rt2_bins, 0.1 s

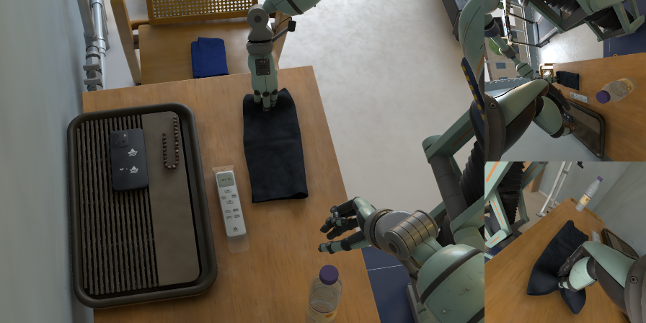R 442 -375 27, -2 0 -100, 7 100 0, 0, tips 15 37 125, 25 49 125, 7 53 126, -10 42 57. L 442 188 349, 73 -11 -68, 42 85 32, 25, tips 15 -27 124, 23 -66 125, 6 -67 125, -10 -40 66. Camera 691 818 1578, -8 -55 -83, -99 15 0

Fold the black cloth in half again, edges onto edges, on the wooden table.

0 128 129 132 128 128 128 255 128 128 128 128 128 128 128 128 128 128 128 128 128 128 128 128 128 128 189 128 128 128 128 128 128 128 128 128 128 128 128
